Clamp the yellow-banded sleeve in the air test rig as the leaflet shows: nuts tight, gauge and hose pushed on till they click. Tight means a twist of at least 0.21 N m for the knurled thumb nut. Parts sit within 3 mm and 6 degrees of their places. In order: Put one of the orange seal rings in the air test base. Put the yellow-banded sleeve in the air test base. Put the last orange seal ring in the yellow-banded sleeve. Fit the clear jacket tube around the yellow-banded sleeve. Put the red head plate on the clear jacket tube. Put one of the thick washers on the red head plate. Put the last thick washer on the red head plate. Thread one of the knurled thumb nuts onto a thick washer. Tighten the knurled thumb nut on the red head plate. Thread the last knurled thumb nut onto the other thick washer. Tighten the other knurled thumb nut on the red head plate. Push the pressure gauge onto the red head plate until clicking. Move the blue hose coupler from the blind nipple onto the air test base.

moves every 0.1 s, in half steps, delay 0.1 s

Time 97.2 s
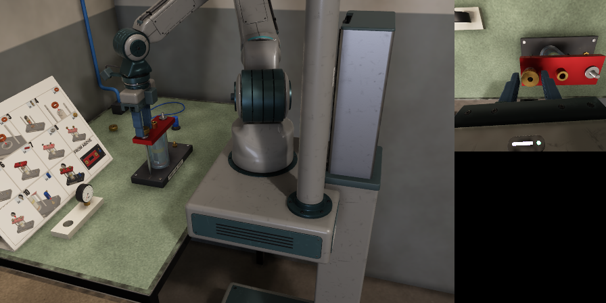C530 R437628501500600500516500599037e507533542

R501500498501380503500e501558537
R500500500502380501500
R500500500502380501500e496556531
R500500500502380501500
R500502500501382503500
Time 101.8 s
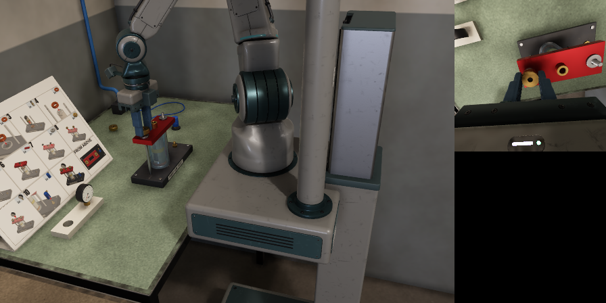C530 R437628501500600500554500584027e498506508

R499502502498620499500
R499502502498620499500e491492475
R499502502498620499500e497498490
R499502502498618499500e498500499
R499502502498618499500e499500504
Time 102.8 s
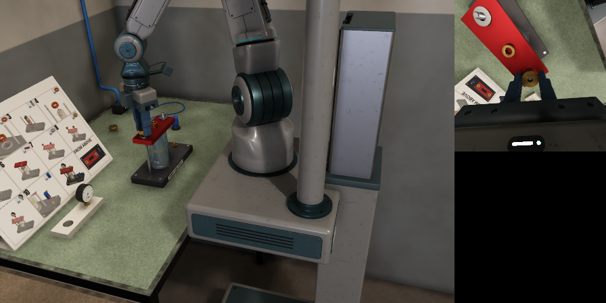C530 R437628500500600500561500421027e494503497

hold
R499500504500500500514
R499500504500500500510
hold
hold
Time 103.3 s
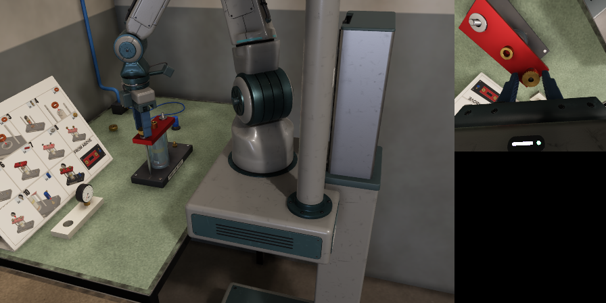C530 R437628501500600500556500417041e494503497

hold
hold
R503502499500498500506
hold
R500500500500498500500
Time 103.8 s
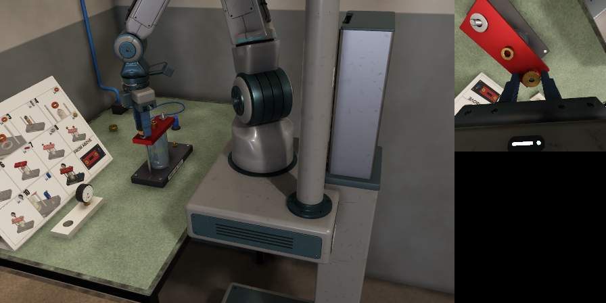C530 R437629501500600500557500418037e494503497

R498498499500478500500
R500500500500450500500
R503500499500418500500
R501500498500396500500
R500500500500384500500
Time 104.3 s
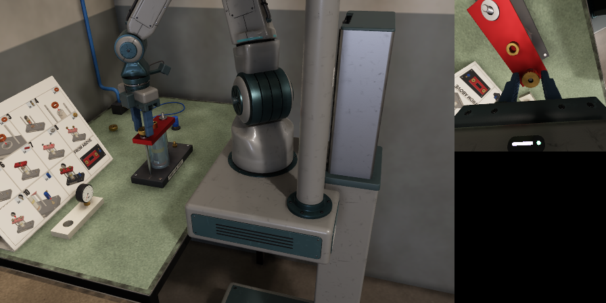C530 R437629501500600500579500439037e496504500

R500500500502382501500
R500500500501382503500e517520550
R501500498500380500500
R500500500500380500500
R500502500500380500500
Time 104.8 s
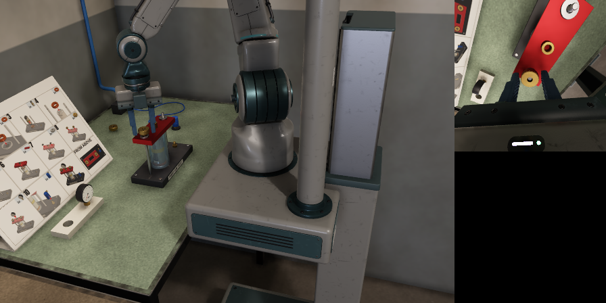C530 R437628500500600500593500536037e500508513

R501500498502382501500
R501500498502382501500
R500500500500380500500
R500500500500380500500
R498500499499380502500
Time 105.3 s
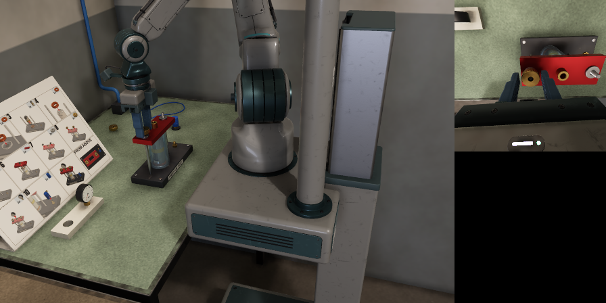C530 R437629501500600500516500599037e504519529

R501500498501382503500
R500500500502382501500
R500500500502380501500
R498502499500380500500e503562546
R500500500502380501500
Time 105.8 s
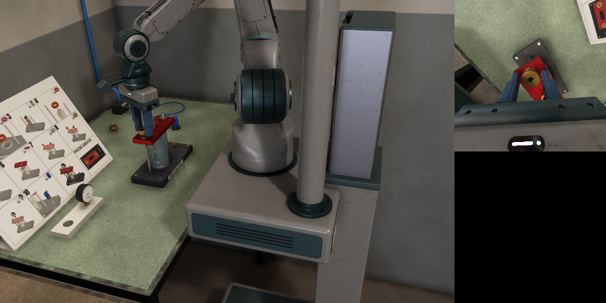C530 R437628501500600500416500555037e507536544

R500500500502382501500
R501500498501382503500e500554532
R500500500499380502500
R502500501500380500500e499556530
R500500500502380501500
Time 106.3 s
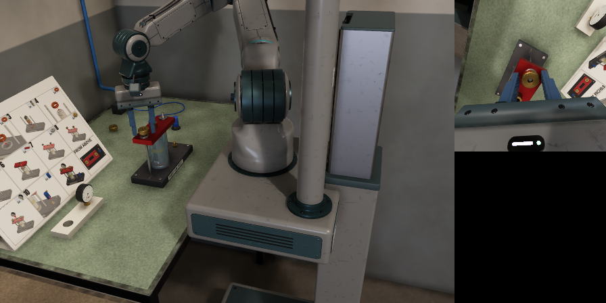C530 R437629501500600500406500466037e507547551

R499502497502382501500e495526513
R500500500501396503500e497506501
R500500500499416502500
R500500500500448500500
R500500500500476500500
